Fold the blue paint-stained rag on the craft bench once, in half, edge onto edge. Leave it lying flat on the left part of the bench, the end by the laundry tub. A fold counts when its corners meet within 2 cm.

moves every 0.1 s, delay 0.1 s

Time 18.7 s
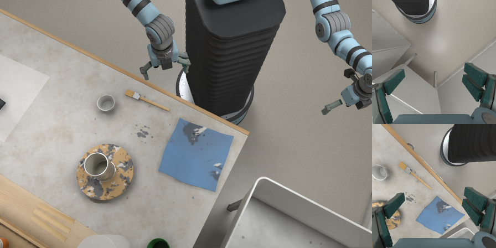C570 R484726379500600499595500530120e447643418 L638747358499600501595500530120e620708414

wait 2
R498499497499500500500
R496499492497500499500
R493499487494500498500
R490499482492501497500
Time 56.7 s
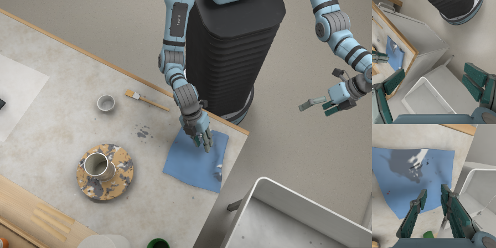C570 R516756327526590464588462470032e487737396 L610739352451586491585550517120e620708414

R494512513506498501500
R496514510
R496515507503499500500
R497510504
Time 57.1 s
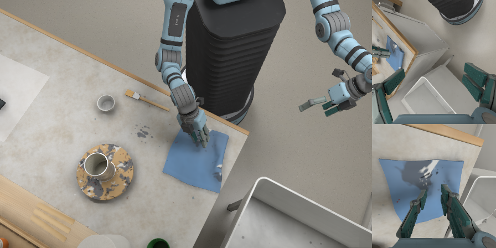C570 R514761332526592470589465469032e484739398 L610739352451586491585550517120e620708414

R499504501
hold
hold
hold
R500502500
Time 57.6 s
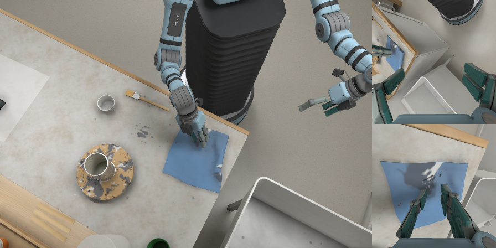C570 R513763333526592471589465469032e484739399 L610739352451586491585550517120e620708414

R500504500
R500505500
R500505501
R500505501
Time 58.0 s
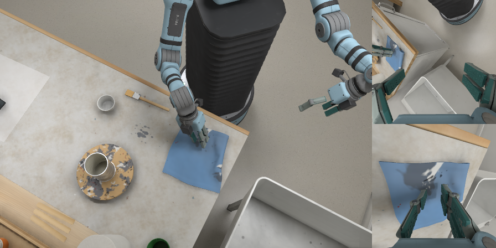C570 R513765333526592471589465469032e484740400 L610739352451586491585550517120e620708414

R500504500
R500503500
R499503500
R500500500
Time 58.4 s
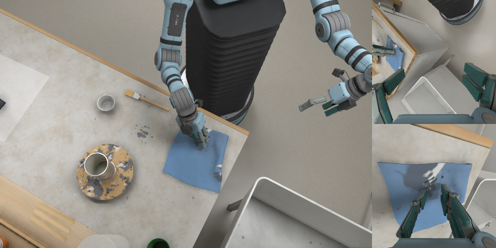C570 R513766333526592471589465469032e484740400 L610739352451586491585550517120e620708414

hold
hold
hold
hold
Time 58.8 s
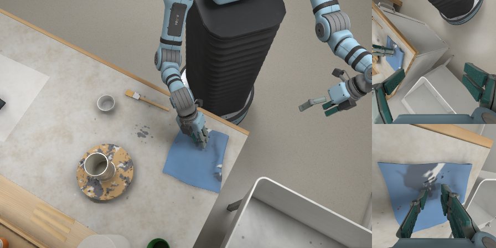C570 R513766333526592471589466469032e484740400 L610739352451586491585550517120e620708414

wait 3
R498501500
R496501501
R493501501
R492500501
R492501501
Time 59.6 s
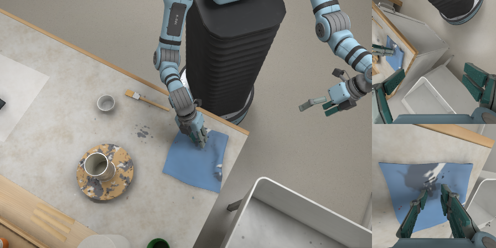C570 R512766333526592471589465469031e482740401 L610739352451586491585550517120e620708414

R493501501
R492501501
R492501501
R492501501
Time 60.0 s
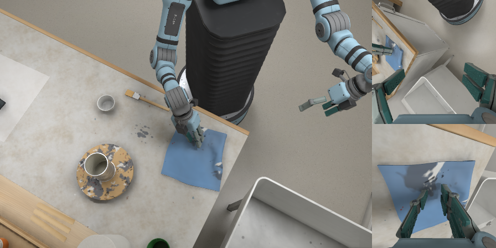C570 R509766333526592471589465469031e479740401 L610739352451586491585550517120e620708414

R493500501
R494500501
R496501501
hold
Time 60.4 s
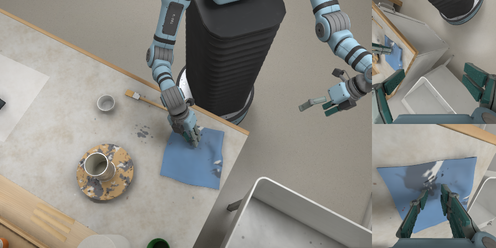C570 R506766334526592471589465469031e476739402 L610739352451586491585550517120e620708414

hold
hold
hold
R497501500
R495501500
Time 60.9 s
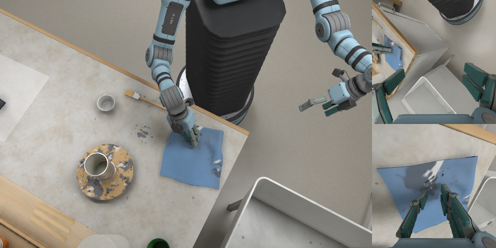C570 R505766334526592471589465469031e476739402 L610739352451586491585550517120e620708414

R494501500
R494501500
R494500500
R494500501
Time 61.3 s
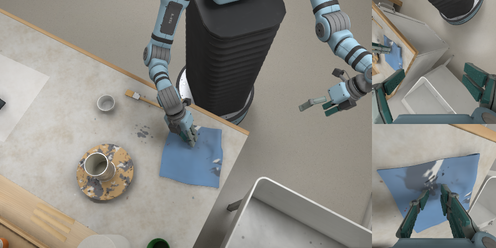C570 R503767334526592471589465469031e474739403 L610739352451586491585550517120e620708414

R494501500
R495501500
R495500500
R495500500
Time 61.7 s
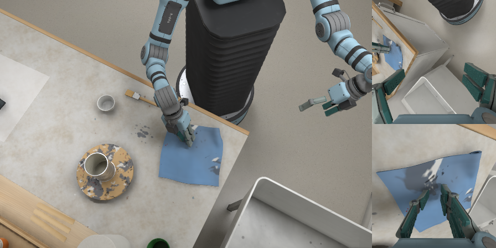C570 R501767334526592471589465469030e472738403 L610739352451586491585550517120e620708414

hold
hold
hold
hold
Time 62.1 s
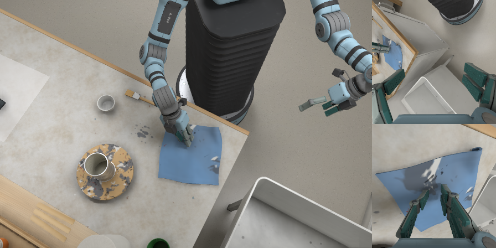C570 R500767334526592471589465469031e470738403 L610739352451586491585550517120e620708414

hold
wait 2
R500499500 L500498500
R500493500e501492500 L500492500e500492500
R500485500e501484500 L500484500e500484500
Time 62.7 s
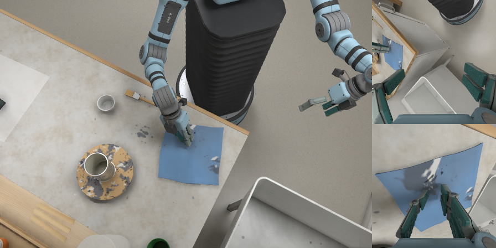C570 R500766334526592471589465469031e470738403 L610739352451586491585550517120e620708414

R500476500500500500500e500476499 L500476500e500477500
R500472501e500475498 L500472501e500475499
R500473501e500476498 L500474501e500476500
R500477500e500477499 L500477501e500478500
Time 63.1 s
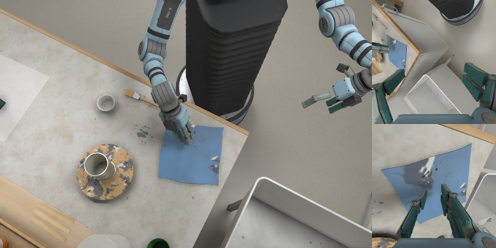C570 R500758334526592472589466469032e470730403 L610730352451586491585550517120e620699413

R500478500e500477500 L500478500e500478500
R500478500e500477500 L500478500e500477500
R500479501e500478500 L500479500e500478500
R500480500e501479500 L500480501e500479500
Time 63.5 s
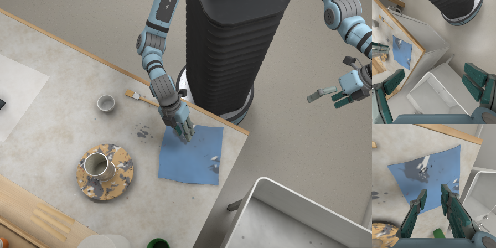C570 R500748334526592472589466469032e470720403 L610720352451586491585550517120e620690413

R500484500e501480502 L500484501e500481501
R500492500e501487502 L500493500e500489501
L500498500
L500501500
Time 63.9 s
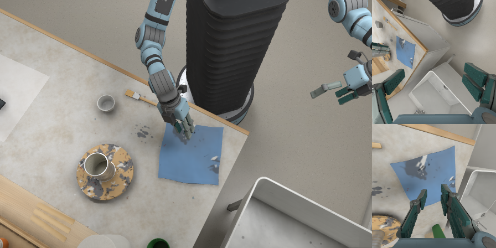C570 R500741334526592472589466469032e471712403 L610713352451586491585550517120e620682414

hold
hold
R498503503502503501496
R495508506504507502500
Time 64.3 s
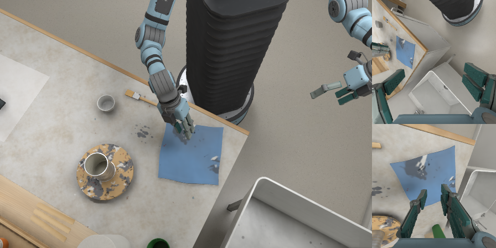C570 R500742334526592472589466469032e471713403 L610714352451586491585550517120e620683414

R493513509506510503500
R492515510507511504500
R491516511508512504500
R490517511508514504500
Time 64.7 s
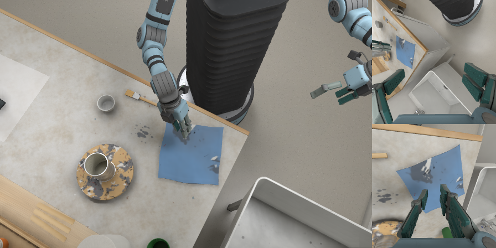C570 R497747337519595476585472456028e472714404 L610714352451586491585550517120e620683414

R490518512509515504500
R489518512509514504500
R489518512509514505500
R490518512509514505500
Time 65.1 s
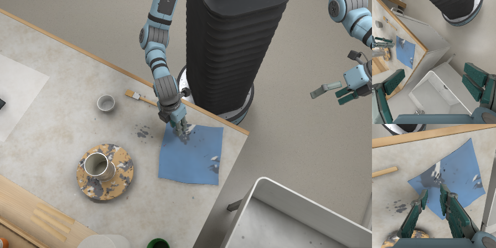C570 R493754341510598485575483437028e474716406 L610714352451586491585550517120e620683414

R491517512508514504500
R491515512507512504500
R492513510506510504500
R494510508505508503500
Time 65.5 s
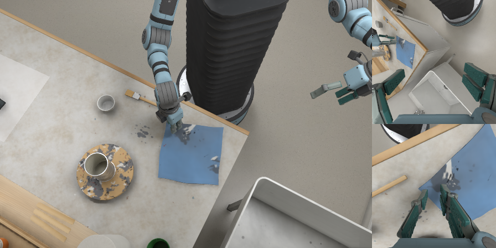C570 R489761346502600495563495422028e475717406 L610714352451586491585550517120e620683414

R497505505503505502500
hold
hold
hold
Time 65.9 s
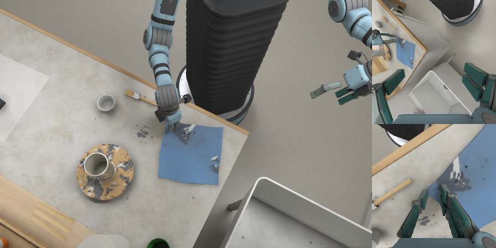C570 R487764348499600500556501417028e476718406 L610714352451586491585550517120e620683414

R499501500
R497503501
R497504501
R498505500
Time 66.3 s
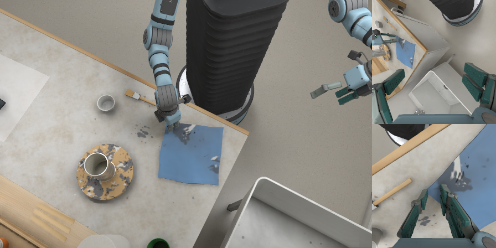C570 R486765349499600500556501417028e476718407 L610714352451586491585550517120e620683414

R499505500
R500505500
R500505500
R500505500
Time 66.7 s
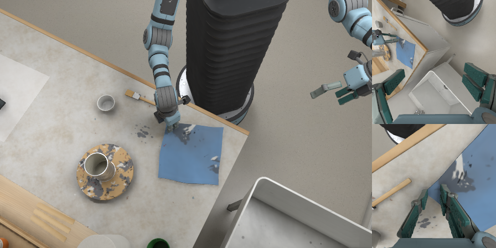C570 R486767348499600500556501417028e476718407 L610714352451586491585550517120e620683414

R500504500
R500503500
R500500500
hold
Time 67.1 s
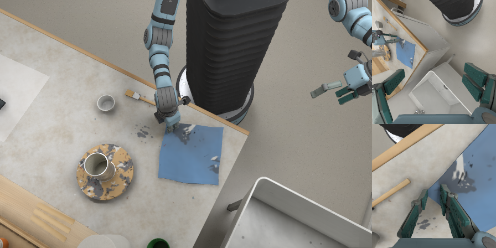C570 R486768348499600500556500417028e477718407 L610714352451586491585550517120e620682414

hold
hold
hold
hold
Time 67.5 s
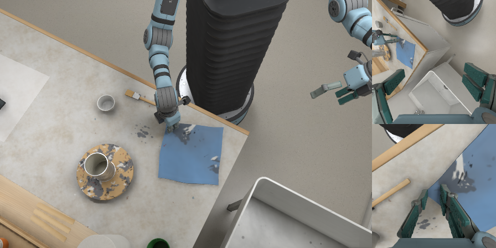C570 R486768348499600500556500417028e476718407 L610714352451586491585550517120e620683414

hold
R500501500
R500502500
hold
hold
R499502500
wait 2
R500502501500500499500
